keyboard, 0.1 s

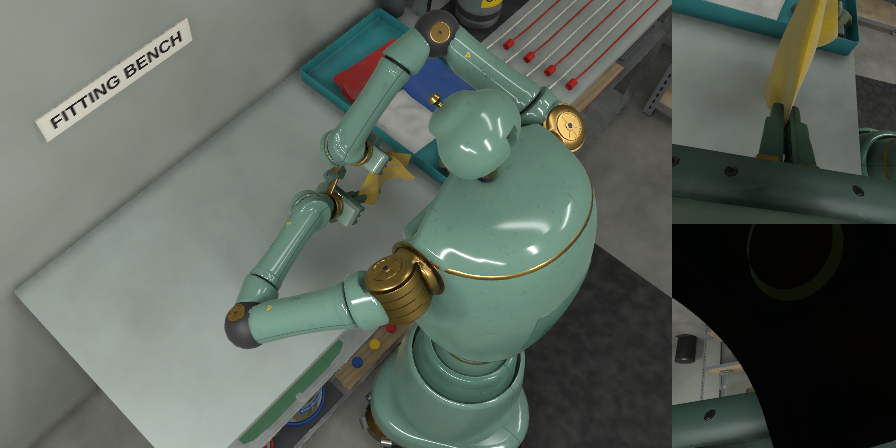R 112 1336 940, 44 78 44, -72 1 70, 4. L 66 1440 891, 55 62 56, 72 -1 -70, 4. Base. Camera 2330, 1 87 49, 100 -1 0

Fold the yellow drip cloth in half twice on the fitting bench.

R> d3 f1 k2 j1 z3 L> r1 s3 k2 j1 z2
